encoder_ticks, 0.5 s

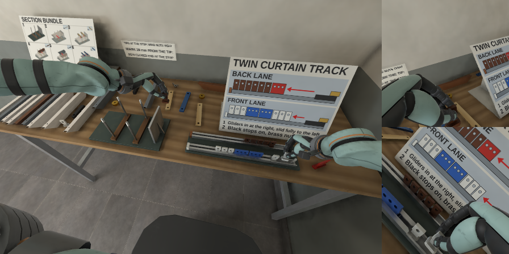R joints 65 83 -79 125 64 -56 87, 440 -258 66, -10 10 -99, 99 9 -9, 1, tips 13 33 104, 18 47 105, 3 46 105. L joints 92 90 -94 122 74 -20 83, 494 190 221, 5 -61 -79, -99 7 -12, 0, tips 13 -33 104, 17 -46 105, 3 -45 105. Torso joints 266. Base. Head 12 46. Camera 124 16 547, 60 14 -78, 20 -98 -2
2786,2995,1151,3470,2776,1412,3036,1,13,33,104,18,47,105,3,46,105,3089,3071,984,3437,2889,1823,2990,0,13,-33,104,17,-46,105,3,-45,105,266,0,0,2048,2179,2570

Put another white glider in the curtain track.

2776,2989,1151,3466,2760,1415,3042,0,14,39,102,18,42,103,3,45,104,3089,3071,984,3437,2889,1823,2990,0,13,-41,101,17,-41,102,4,-42,103,266,0,0,2048,2181,2569
